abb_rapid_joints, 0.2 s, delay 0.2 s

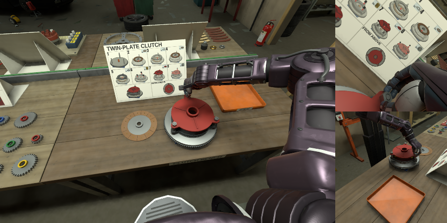R joints 101 50 -123 100 53 -46 73, 563 -222 977, -1 -1 -100, 100 -4 -1, 12, tips 13 27 104, 19 52 105, 6 51 104, -8 36 47, -18 35 43. Torso joints 732. Base. Head -13 52. Camera 124 -20 1446, 60 -14 -79, -23 -97 0
MoveAbsJ [100.9,49.8,-123.5,100.1,53.2,-46.3,73.4], vmax, fine, tool0;
g_MoveTo 11.8;
Set_thumb [13.0,27.5,104.0];
Set_index [19.3,52.5,104.9];
Set_middle [5.6,51.2,104.3];
Set_ring [-8.4,36.0,47.2];
Set_little [-18.1,34.7,42.8];
Set_torso [731.6];
Set_base [0.0,0.0,0.0];
Set_head [-13.2,52.0];

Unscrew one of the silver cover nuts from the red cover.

MoveAbsJ [99.7,52.8,-122.4,90.4,92.7,-28.8,5.4], vmax, fine, tool0;
g_MoveTo 0.0;
Set_thumb [12.6,35.1,102.1];
Set_index [19.1,48.4,103.8];
Set_middle [5.5,50.1,103.9];
Set_ring [-8.5,36.2,47.0];
Set_little [-17.6,33.9,43.4];
Set_base [0.1,-0.2,0.0];
